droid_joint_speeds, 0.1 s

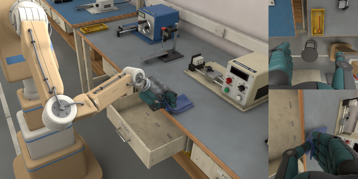R joints -10 54 114 39 -53 20, 501 -461 208, 68 0 -74, 74 0 68, 1, tips 0 -21 181, 43 6 184, 14 7 184, -14 7 184, -43 6 184. L joints -62 147 44 -7 75 -132, 473 699 461, 3 0 -100, 0 -100 0, 156, tips 0 97 180, 43 -93 183, 14 -93 183, -14 -93 183, -43 -93 183. Torso joints 523. Camera -115 -1193 942, 42 70 -58, 86 -52 0

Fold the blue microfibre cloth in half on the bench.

[0.88, -0.08, -0.41, 0.45, -1.23, -0.34, 1.00, 0.000, 0.042, -0.025, 0.000, -0.020, -0.010, 0.000, -0.020, -0.010, 0.000, -0.020, -0.010, 0.000, -0.020, -0.010, 0.01, 0.00, 0.01, -0.01, 0.00, 0.00, 0.00, 0.000, 0.000, 0.000, 0.000, 0.000, 0.000, 0.000, 0.000, 0.000, 0.000, 0.000, 0.000, 0.000, 0.000, 0.000, 0.000]
